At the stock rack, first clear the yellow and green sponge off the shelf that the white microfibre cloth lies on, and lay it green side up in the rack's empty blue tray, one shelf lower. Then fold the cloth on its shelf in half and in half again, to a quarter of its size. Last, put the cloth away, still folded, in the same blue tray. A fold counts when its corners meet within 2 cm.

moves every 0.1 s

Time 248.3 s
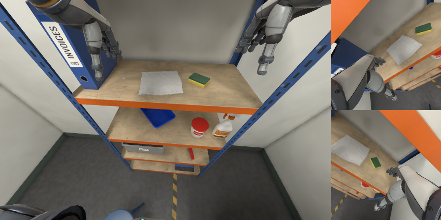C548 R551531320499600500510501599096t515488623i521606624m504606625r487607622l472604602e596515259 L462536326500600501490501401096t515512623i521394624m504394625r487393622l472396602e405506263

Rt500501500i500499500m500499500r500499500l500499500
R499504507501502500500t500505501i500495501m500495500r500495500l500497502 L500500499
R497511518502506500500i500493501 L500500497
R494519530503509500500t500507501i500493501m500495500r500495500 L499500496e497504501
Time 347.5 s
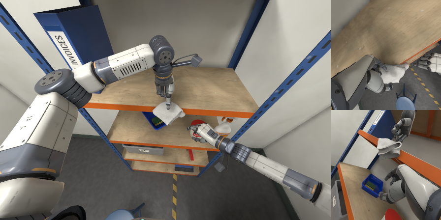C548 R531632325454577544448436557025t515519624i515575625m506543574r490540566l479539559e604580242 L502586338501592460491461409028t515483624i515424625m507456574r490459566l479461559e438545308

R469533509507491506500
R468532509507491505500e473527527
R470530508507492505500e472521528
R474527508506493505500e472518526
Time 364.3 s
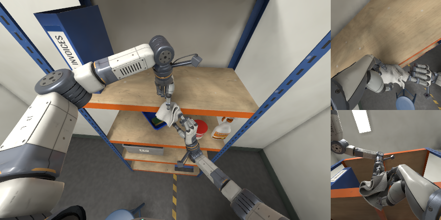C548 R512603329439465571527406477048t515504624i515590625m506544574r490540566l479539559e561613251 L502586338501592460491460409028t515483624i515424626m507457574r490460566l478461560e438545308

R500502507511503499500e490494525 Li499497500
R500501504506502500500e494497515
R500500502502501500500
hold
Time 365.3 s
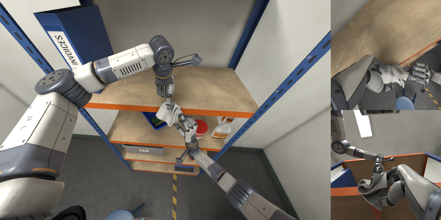C548 R513604330441461571526408471048t515504624i515590625m506544574r490540566l479539559e559611257 L502586338502592460491460409028t515483624i515424625m507457574r490460566l478461560e438545308

R507504501494499503500
R507504501493500503500
R507504500492500501500
R506505500492500499500
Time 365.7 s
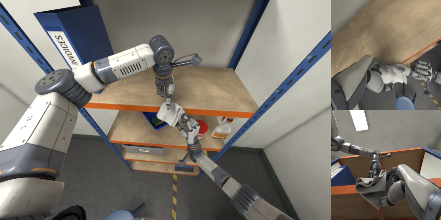C548 R516606331441467574529406481048t515504624i515590625m506544574r490540566l479539559e562612254 L502586338502592460491460409028t515483624i515424625m507457574r490460566l478461560e438545308

R504506500492500498500
R504507500492501497500
R503507499492501496500
R503507499491501495500 Li500497500
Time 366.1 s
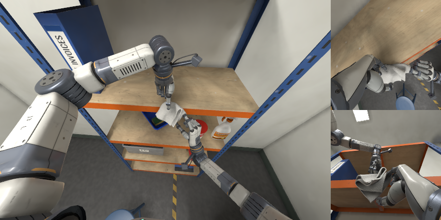C548 R517609331441480578524403493048t515504624i515590625m506544574r490540566l479539559e567612248 L502586338502592460491460409028t515483624i515424625m507457574r490460566l478461560e438545308

R504506498492501496500
R505506497493501497500
R505505495495501498500
R506505494496500498500
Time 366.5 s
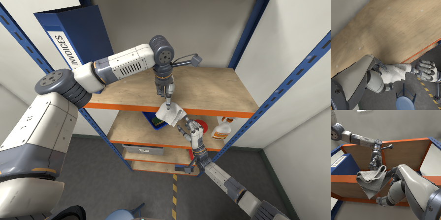C548 R519612329441490580520402502048t515504624i515590625m506544574r490540566l479539559e572611243 L502586338502592460491460409028t515483624i515424625m507457574r490460566l478461560e438545308

R506505493496500499500
R506504493496500499500
R506504493497500499500
R506504494497500500500
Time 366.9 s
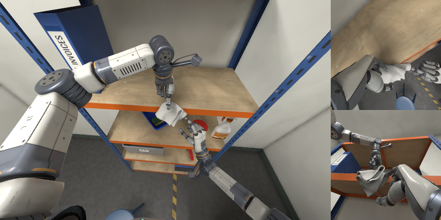C548 R522613326441495581519402507048t515504624i515590625m506544574r490540566l479539559e575610239 L502586338502592460491460409028t515483624i515424625m507457574r490460566l478461560e438545308

R507505494497500500500
R507505492497500499500
R509504489498500499500
R511505486
